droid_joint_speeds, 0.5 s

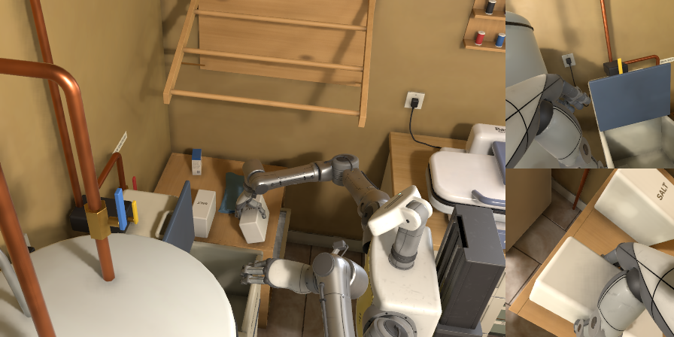R joints 23 74 -27 102 73 -84 27, 512 -521 74, -54 0 -84, 84 -2 -54, 72, tips 13 15 133, 25 104 137, 7 104 136, -11 104 132. L joints 111 96 -48 134 -83 76 -92, 389 167 555, 34 -40 -85, -94 -12 -32, 104, tips 9 10 133, 25 -112 135, 6 -113 135, -11 -113 131. Torso joints 446. Camera 330 1039 1595, 10 -77 -63, -99 -16 4

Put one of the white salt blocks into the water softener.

[0.19, 0.00, -0.02, -0.08, 0.13, -0.25, -0.02, 0.45, 0.006, 0.003, -0.001, -0.003, -0.006, -0.001, 0.000, 0.004, 0.001, 0.000, 0.002, -0.002, 0.00, 0.04, 0.01, 0.01, 0.02, -0.01, -0.01, 0.00, 0.000, 0.000, 0.000, 0.000, 0.000, 0.000, 0.000, 0.000, 0.000, 0.000, 0.000, 0.000, 0.001]
